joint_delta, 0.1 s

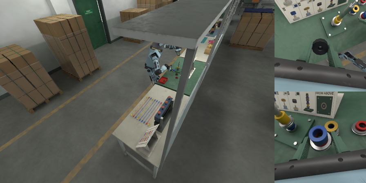R joints 51 57 -77 136 -10 -66 -103, 419 -180 900, 81 20 -55, 24 -97 0, 55. L joints 78 44 -45 122 75 -93 15, 461 156 1084, 31 -37 -88, -77 -63 0, 38. Torso joints 477. Base. Camera 441 -2267 2272, -28 67 -69, 94 32 -7

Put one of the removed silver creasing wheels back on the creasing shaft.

R555495508504570494473490 L499501500500500501499494 B500500500
